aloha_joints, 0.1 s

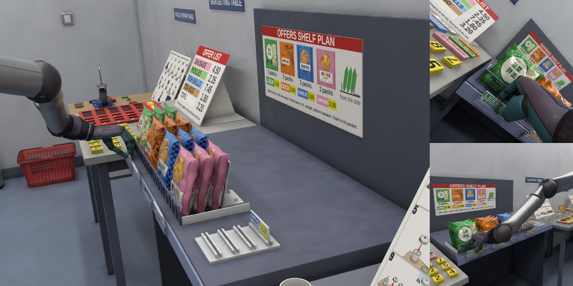R joints -38 110 66 43 22 -72 -68, 544 518 13, 46 -4 -89, 89 8 46, 3, tips 15 35 125, 21 54 126, 4 53 125, -13 53 122, -28 50 109. Torso joints 891. Base. Camera 344 -1134 527, 28 91 -30, 95 -31 -8
[-0.657, 1.921, 1.151, 0.759, 0.391, -1.260, -1.189, 0.03, 0.015, 0.035, 0.125, 0.021, 0.054, 0.126, 0.004, 0.053, 0.125, -0.013, 0.053, 0.122, -0.028, 0.050, 0.109, 0.891, 0.000, 0.000, 0.000]

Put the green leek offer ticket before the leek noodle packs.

[-0.641, 1.899, 1.152, 0.795, 0.396, -1.280, -1.197, 0.12, 0.015, 0.031, 0.124, 0.021, 0.062, 0.126, 0.004, 0.060, 0.125, -0.013, 0.060, 0.122, -0.028, 0.058, 0.109, 0.891, 0.000, 0.000, 0.000]
